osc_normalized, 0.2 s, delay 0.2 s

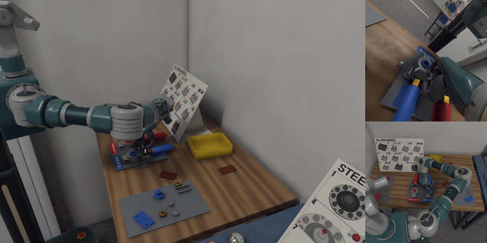R 426 -214 909, -2 0 -100, -98 21 2, 12, tips 18 28 107, 18 65 108, 6 45 62, -10 42 56, -22 42 51. Base. Camera 51 -1087 1530, 49 74 -46, 83 -56 -1

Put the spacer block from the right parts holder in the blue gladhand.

[-0.007, -0.010, 0.065, -0.001, 0.001, -0.097, 0.66, -0.001, -0.013, 0.000, -0.002, 0.013, 0.002, 0.000, 0.000, 0.000, 0.000, 0.000, 0.000, 0.000, 0.000, 0.000, 0.000, 0.000, 0.000]
